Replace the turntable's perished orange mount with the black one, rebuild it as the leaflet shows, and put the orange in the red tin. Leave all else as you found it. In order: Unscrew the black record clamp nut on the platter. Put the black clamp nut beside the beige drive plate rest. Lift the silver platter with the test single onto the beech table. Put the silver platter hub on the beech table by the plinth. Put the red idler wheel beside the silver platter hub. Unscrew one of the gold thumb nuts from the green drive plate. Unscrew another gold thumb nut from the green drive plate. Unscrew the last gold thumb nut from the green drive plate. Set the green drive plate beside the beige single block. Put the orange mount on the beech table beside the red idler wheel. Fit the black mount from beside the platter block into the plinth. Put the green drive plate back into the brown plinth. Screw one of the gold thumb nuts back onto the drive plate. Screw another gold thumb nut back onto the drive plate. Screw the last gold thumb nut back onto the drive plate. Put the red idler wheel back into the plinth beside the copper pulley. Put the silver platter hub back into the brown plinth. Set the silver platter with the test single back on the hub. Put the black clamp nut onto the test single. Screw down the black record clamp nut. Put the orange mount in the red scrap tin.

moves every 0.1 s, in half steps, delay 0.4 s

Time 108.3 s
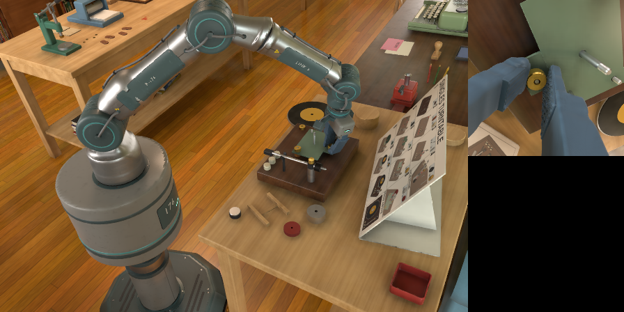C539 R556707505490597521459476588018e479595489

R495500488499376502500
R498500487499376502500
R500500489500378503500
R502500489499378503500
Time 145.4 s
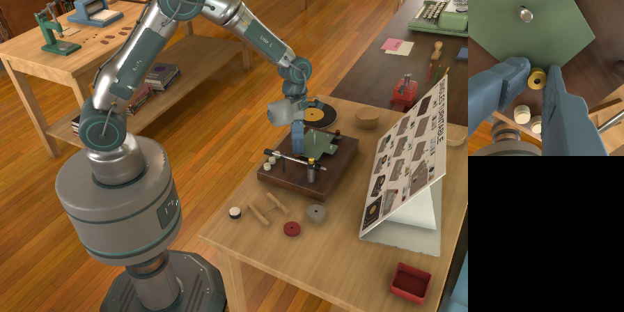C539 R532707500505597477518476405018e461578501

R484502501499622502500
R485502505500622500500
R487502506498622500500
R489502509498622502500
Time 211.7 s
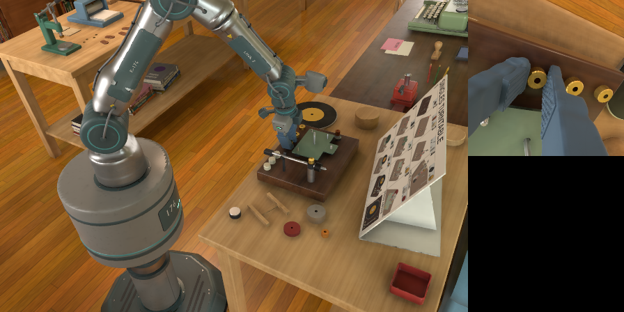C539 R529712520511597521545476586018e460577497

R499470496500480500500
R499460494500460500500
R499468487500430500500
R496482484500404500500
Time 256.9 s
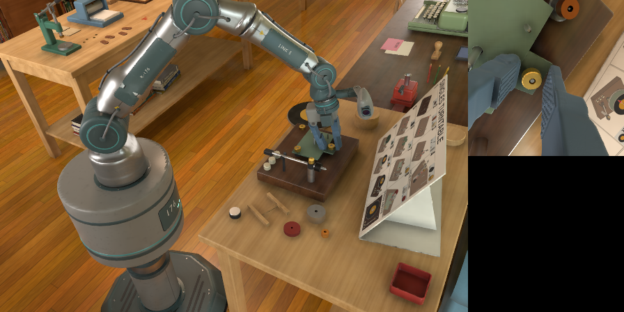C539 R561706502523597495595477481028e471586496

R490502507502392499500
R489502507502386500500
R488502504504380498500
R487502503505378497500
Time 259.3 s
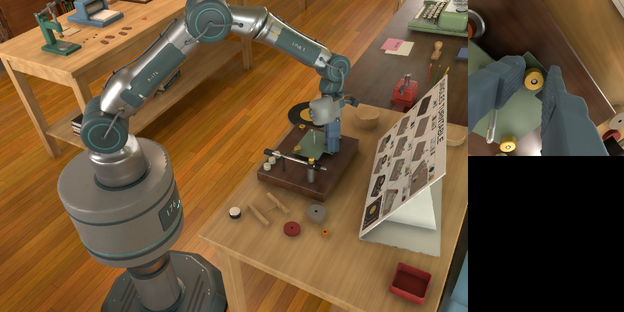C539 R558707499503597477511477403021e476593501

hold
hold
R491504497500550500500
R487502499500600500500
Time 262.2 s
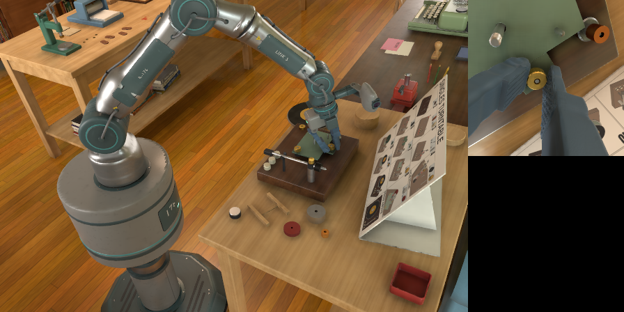C539 R560707503524597502597476509018e470586494

R495502489500594498515
R497500492500552498505
R503498495500494500510
R506498500500436500500
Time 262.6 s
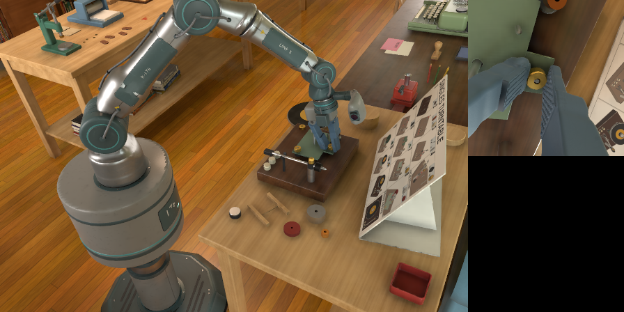C539 R560707501519597486578476443018e471587498

R506500507500404500500
R503500508500398498500
R501502506500400498500
R498502506501402498500
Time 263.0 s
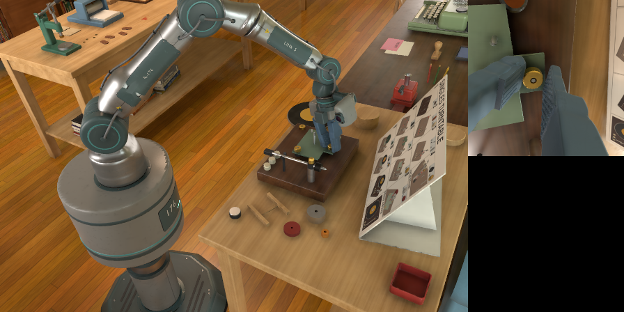C539 R560707500516597482565476428023e473589499

R497502505499404497500
R495502506501404498500
R494502508501402499500
R493502507502398499500
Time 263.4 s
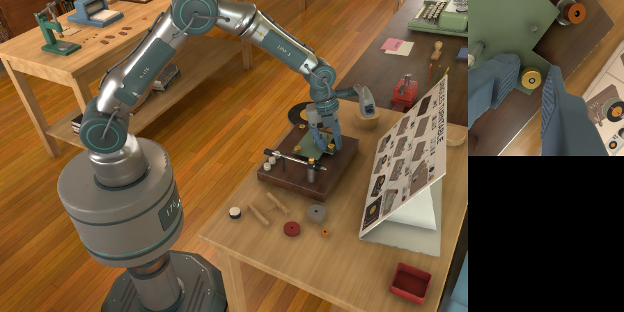C539 R561706503523597498597477491028e471586496

R490502506502390499500
R489502504504384497500
R490502504504380496500
R489502501502380499500
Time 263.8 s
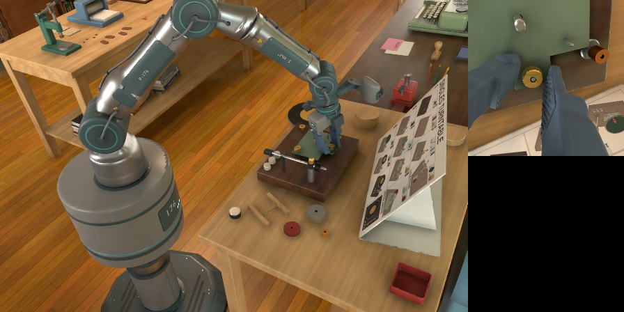C539 R560706505517597515573477565028e472587491

R487502500502380501500
R487502497504378501500
R486502495503378500500
R488502492503378501503
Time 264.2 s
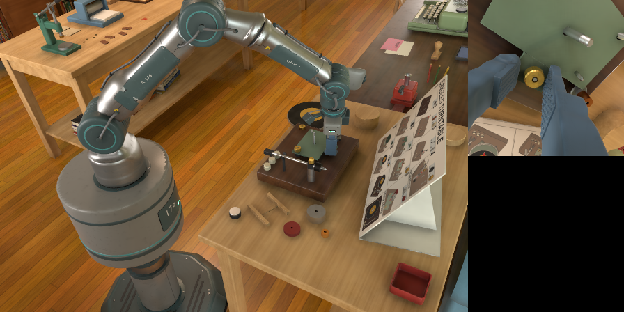C539 R557706506502597523508477597028e475591489

R490500490502380502503
R492498484502386502495
R496500489500424500500
R498502495500470500482
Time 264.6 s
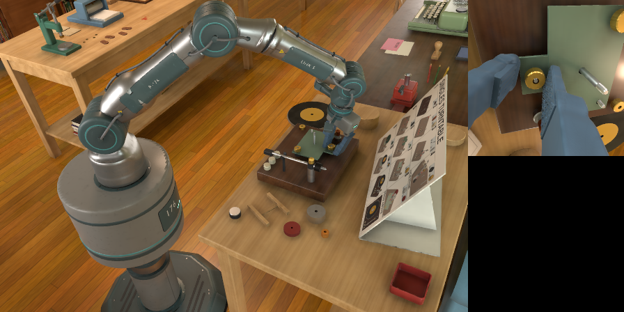C539 R555707505483597516430477567028e481598490

R498502499
R499504502499506502500
R500508507501540503500
R501508510502580501500
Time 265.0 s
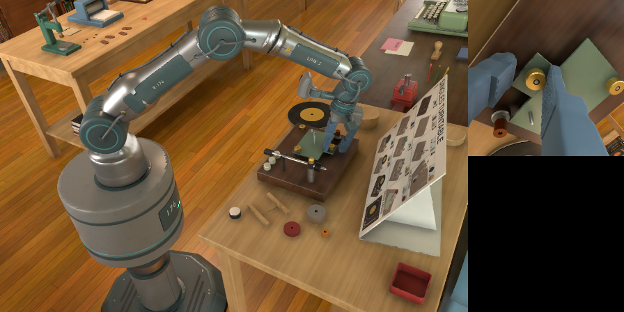C539 R554707502477597502403477509031e484603494

R505508513500604500493
R507508512500610500504
R509508511500610500500
R511508509500610500500
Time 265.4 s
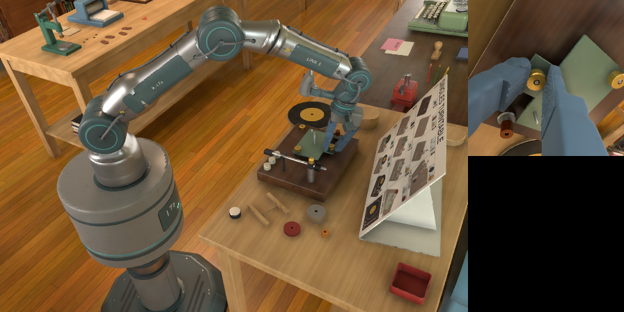C539 R554707503477597507407476527018e484603493

R515508506501610497500
R515508503501610497500
R516506499499610499500
R514506498500610500500
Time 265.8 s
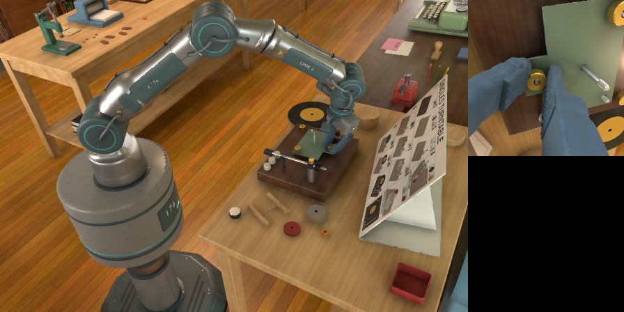C539 R555707505488597521454476585018e481598490

R513506495501610498500
R513506491500610498500
R510506490500604498500
R508506489500598498500
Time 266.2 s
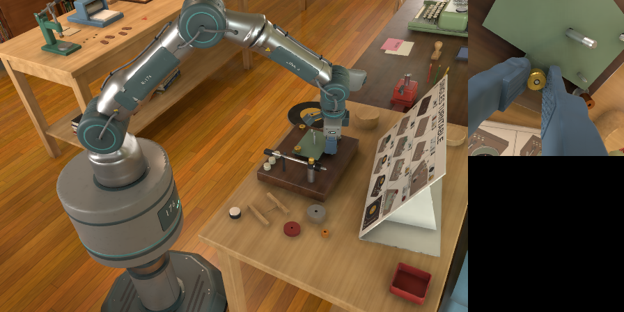C539 R558707505509597522538476589018e475590489

R506504492499574498500
R501506495502536499500
R502506499502512499490
hold
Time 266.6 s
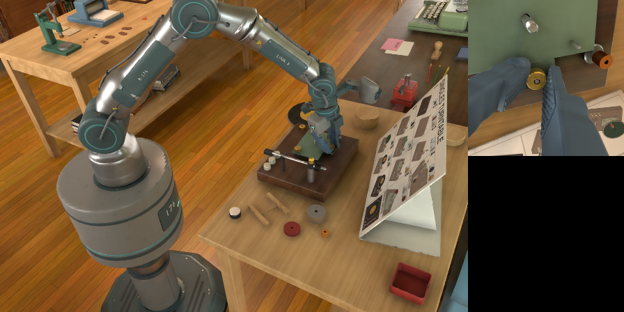C539 R560707504521597511585476547018e471587491

hold
hold
hold
R502504496502542499500
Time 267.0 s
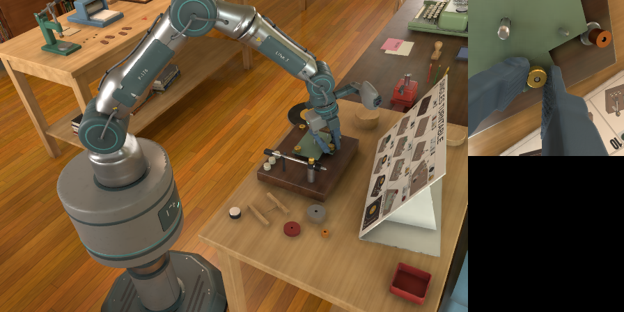C539 R560707503523597506594476526019e471586493

R501504492502578499500
R497498500500500500500
hold
hold
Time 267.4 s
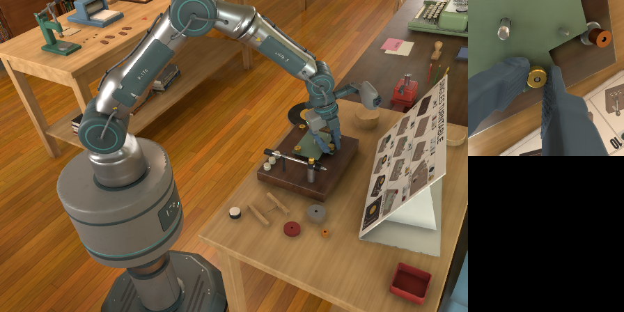C539 R560707503523597504596476517019e470586494

hold
hold
R500496500500500500514
R501494501501500499505
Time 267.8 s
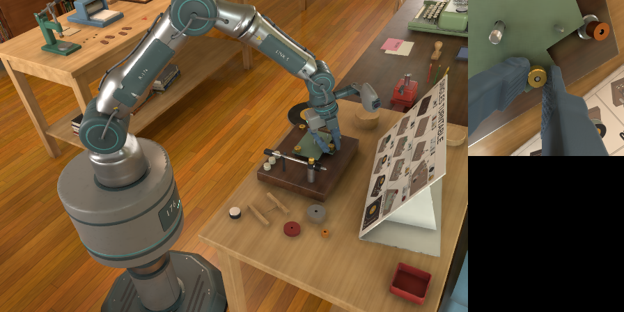C539 R560707503523597504596477517018e470586494

R503490503500500497508
R500490500
R500488500501500499500
R499482499
R496472501
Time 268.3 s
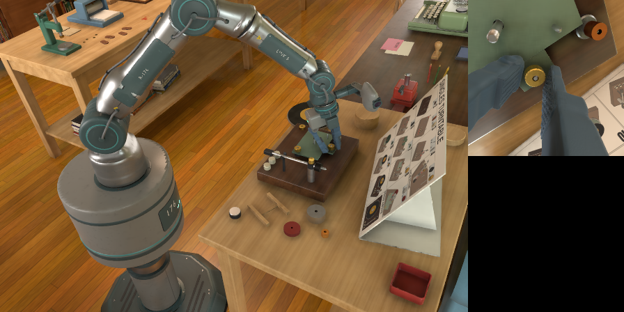C539 R561706503523597504596476517023e470585494

R491444514500490500500
R482426534500476500503
R467440565500456500500
R451476592500436500500
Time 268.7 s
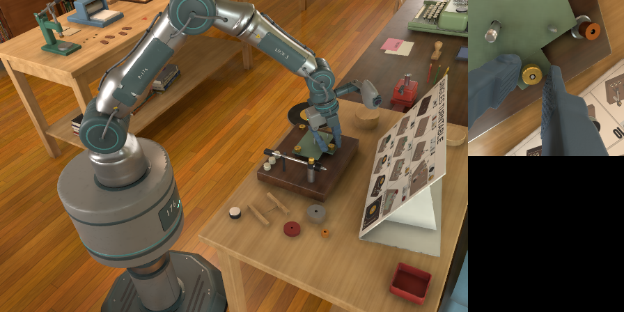C539 R561704503524597505595476517027e469584493

R445510603500428500500
R444530602500428500500
R445540599501430502500
R450540589502436502500
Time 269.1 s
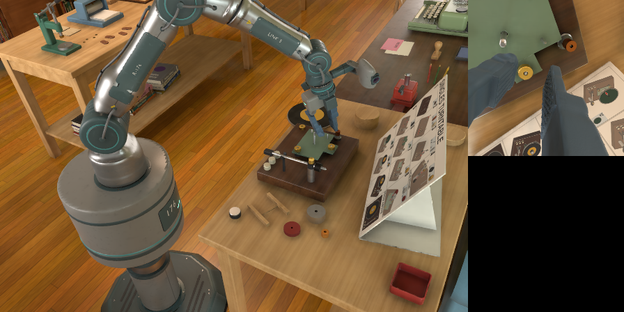C539 R557692511523597508591475534030e462579495

R467544557502458500500
R483544525502480500500
R493530507
hold
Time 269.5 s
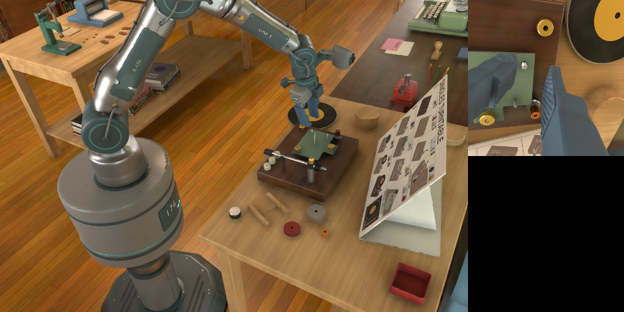C539 R546697533516597517562476575030e461578503

R496498499502500500500
hold
R498498498
R498500498
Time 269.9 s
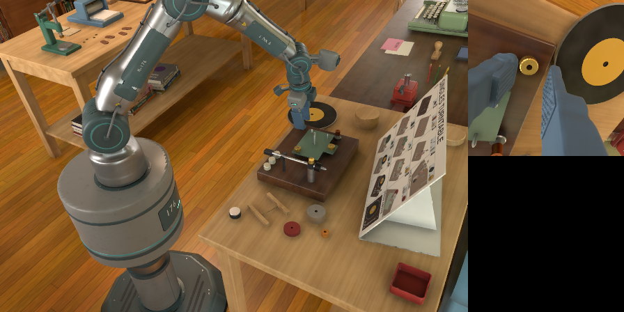C539 R542706541512597521545476586030e464582507

R496506497
R495514495
R496518497
R498518500500500500496
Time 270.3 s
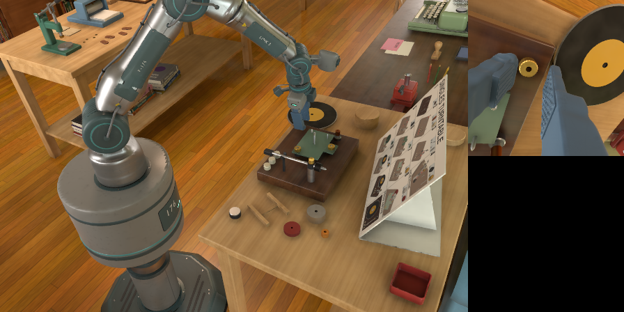C539 R542706541512597522545476586030e464582506

R498512500
R496506497500500500493
R497504495
R497500495500500500492
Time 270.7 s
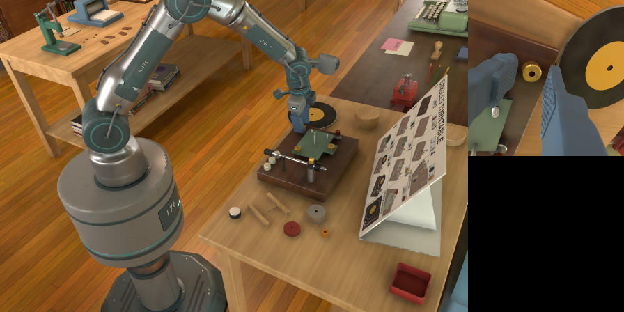C539 R541709540512597522545476586030e465583507

R495500495
R495498495500500500494
hold
hold
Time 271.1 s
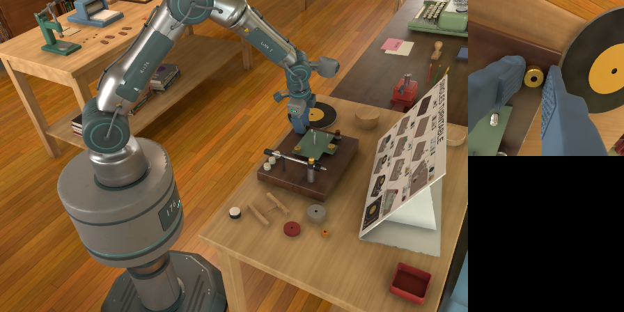C539 R541711540511597521545476586019e466584507

hold
R498492498
R498486498500496500500
R499472496500482498500
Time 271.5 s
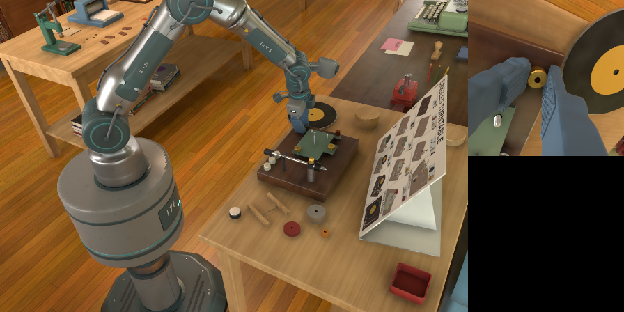C539 R541711540511597521545476586018e466584507

R499462494500464498500
R498466491500438500500
R499480489499414502500
R499490487501400503500
R498490484502396501500
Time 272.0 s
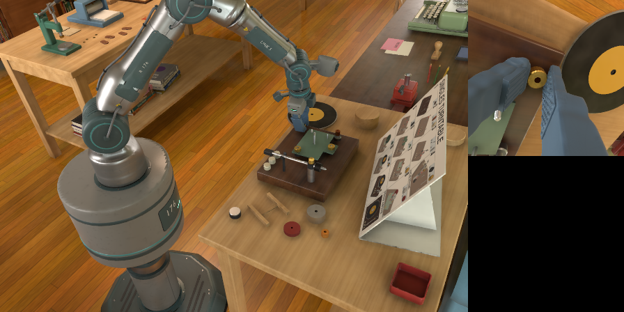C539 R541709539510597522540476588018e465583506

R497486483501394501500
R498486482500392500500
R499490483500392500500
R500492482498392500500
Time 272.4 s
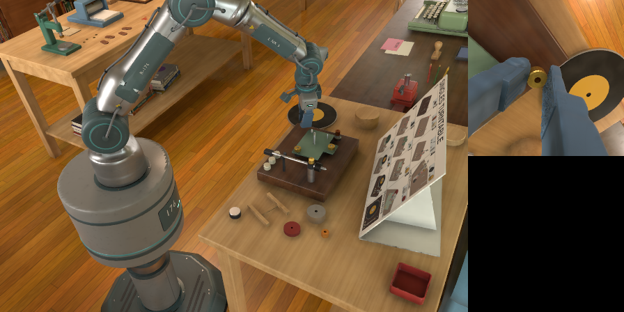C539 R541704537497597523485476596018e468585504

R502492480498392502500
R502490480498394502500
R502492479498394499500
R504490481498392499500
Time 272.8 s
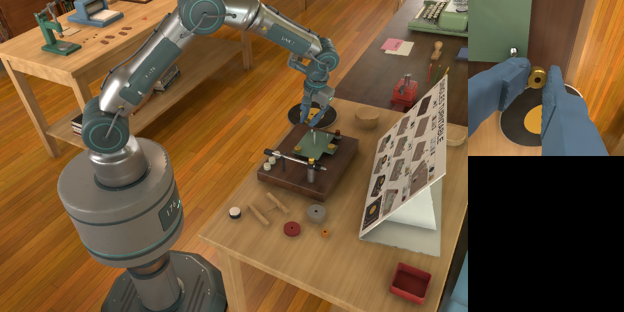C539 R541702533480597513415476547018e474593506

R506490480499392499500
R507490481497392499500
R506492481497394499500
R508492483500394500500
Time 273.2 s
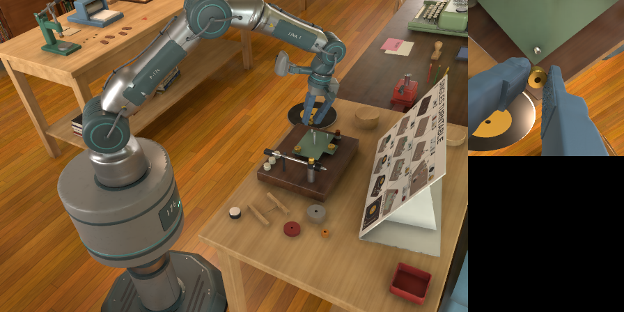C539 R542701529477597494407476472018e475595510

R507490484500396500500
R508490485499402498500
R505492489499420497500
R503496492500438497500
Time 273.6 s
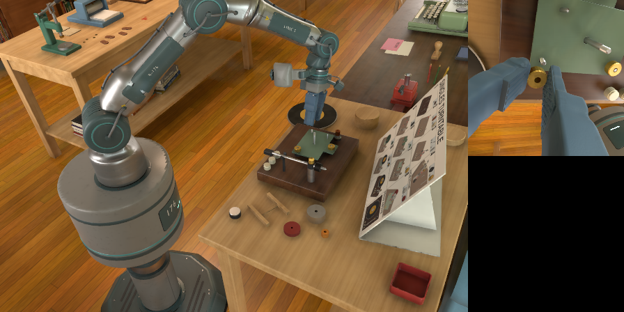C539 R544700526487597480447476419018e472592512

R501512493499462499500
R499526496500482500500
R498522497500494500500
hold
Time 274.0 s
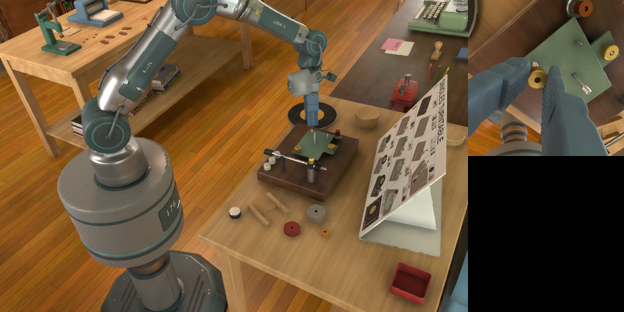C539 R546699523503597476513476404018e467586511

hold
R497496500
hold
hold
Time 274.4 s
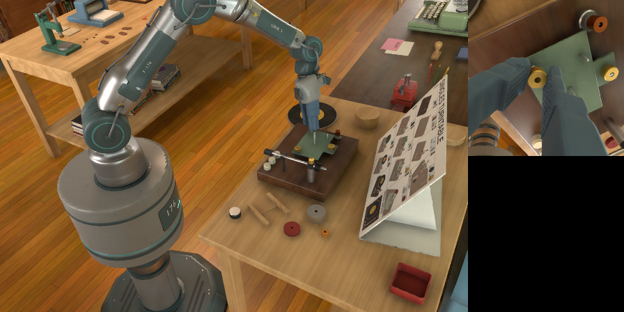C539 R546703522507597477531476408018e467586511

R499500498
R499508498
R499512498
R497508500
hold
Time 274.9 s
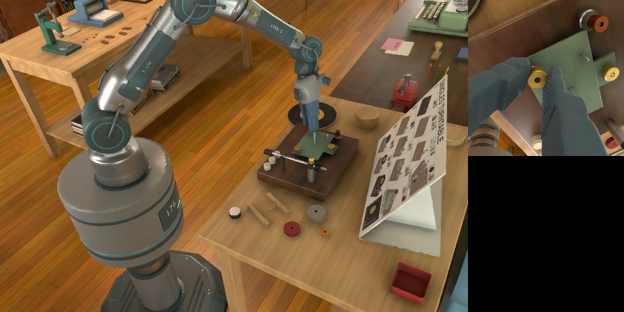C539 R546703522508597477530476408018e467586511

hold
hold
hold
R499500498
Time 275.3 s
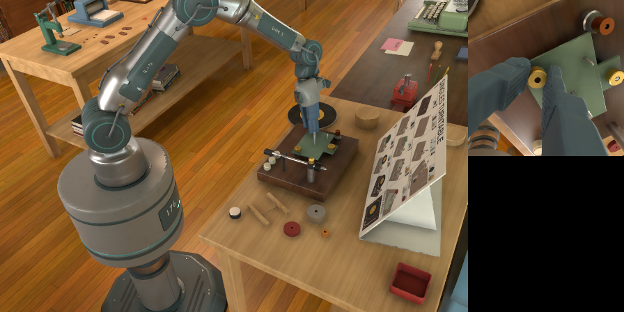C539 R547705522508597477530476408018e468587512

R499504498
hold
R497500500500500500515
R499500498500500500505
R499500496
R499500496
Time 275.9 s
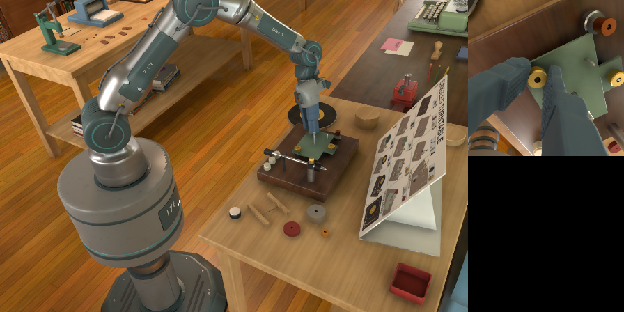C539 R547706522508597477530476408018e468588512

R499500496502500499487
R497500500
R497498500500508500500
R492498498500550500500
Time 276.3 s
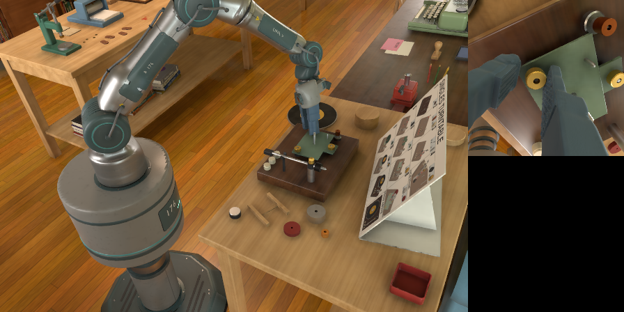C539 R547707522507597477530476408023e469588512

R488498497500594500494
R486498500500616500500
R486498503500620500500
R487498506500620500500
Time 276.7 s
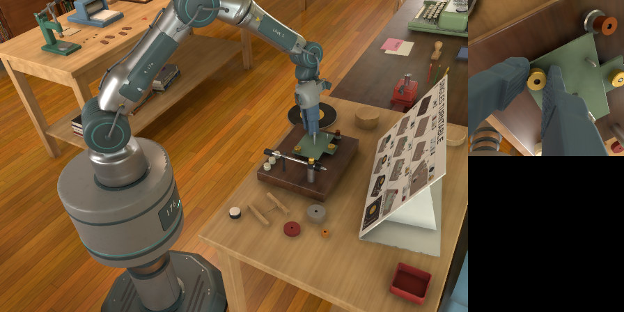C539 R547707522506597477524476406019e469588512

R489498506500620500500
R491498509500622500500
R493498511500620500500
R497498511502620499500
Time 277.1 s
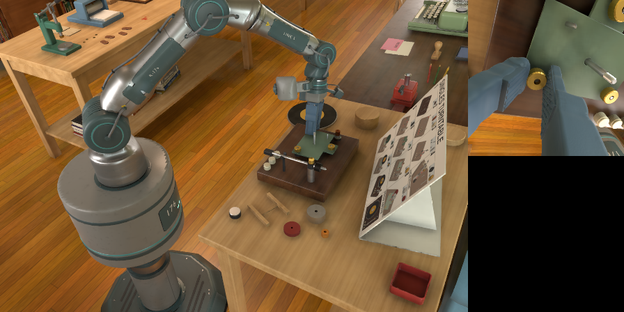C539 R544707523486597480446476420018e474594512

R500498511501620499500
R502498511500620500500
R505498509500620500500
R507498507500620500500
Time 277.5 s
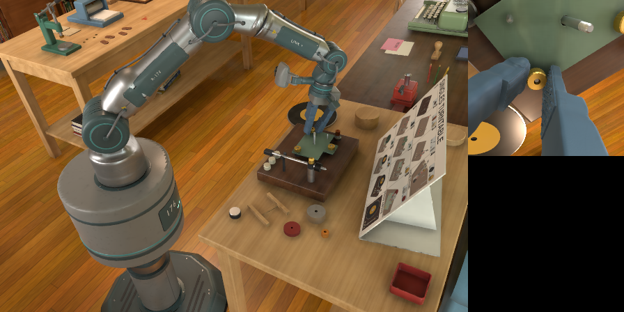C539 R543707525476597498403476492018e478597507

R508498505500620500500
R509498503500620500500
R510498501500618500500
R510498496500618500500
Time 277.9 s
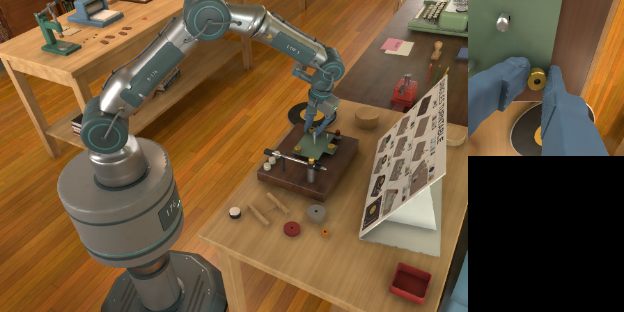C539 R544707527483597518433476571018e476593502

R509498494500618500500
R507498492500610500500
R506498491500600500500
R504498490500594500500
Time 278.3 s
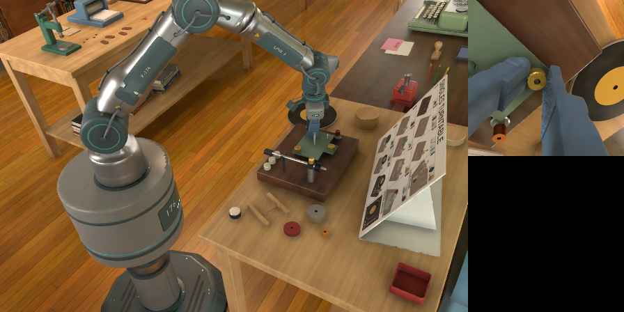C539 R546707528506597524524476594018e469585500

R502498489500592500500
R500498489500590500500
R498498489500588500500
R498498489500588500500
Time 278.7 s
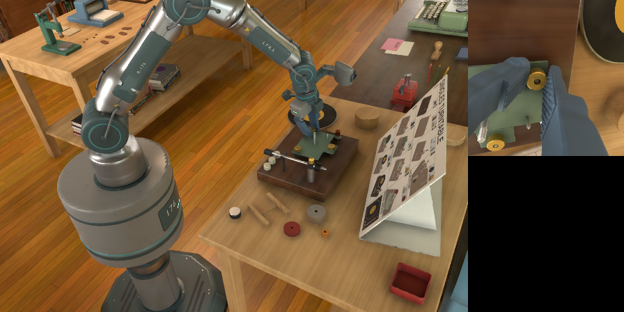C539 R548707527519597514578476558018e465582502

R496498489500592500500
R494498490502598501500
R493498489502600501514
R493496491500568500505
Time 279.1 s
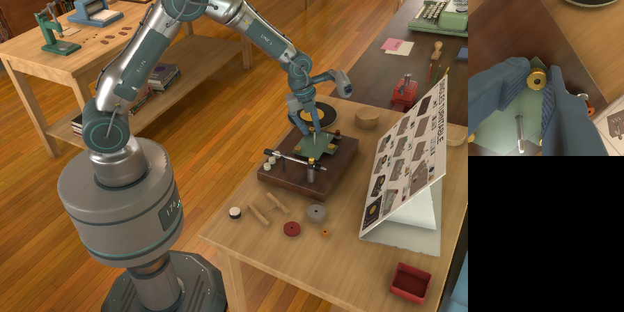C539 R549707525524597497596476490018e464582506

R498496494500522500510
R504494500500464500500
R507494507500418500500
R504494510500400500500
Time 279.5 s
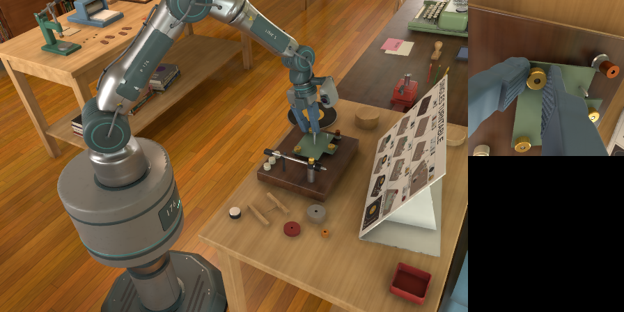C539 R548707523518597484571476434019e466584510

R502496510502402498500
R500496511503406499500
R497498510501410498500
R495498509501410498500
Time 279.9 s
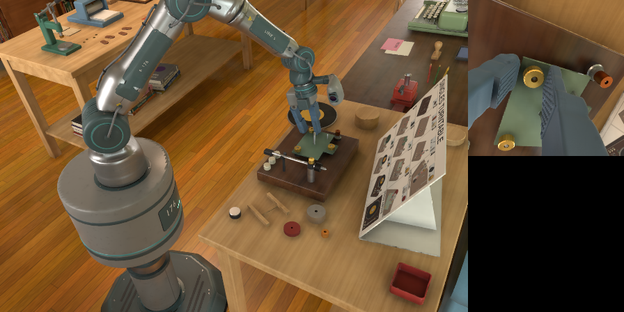C539 R549706524522597491590476464029e465583508

R492498509502408499500
R492498510502406499500
R488498509502404499500
R487498507502394500500
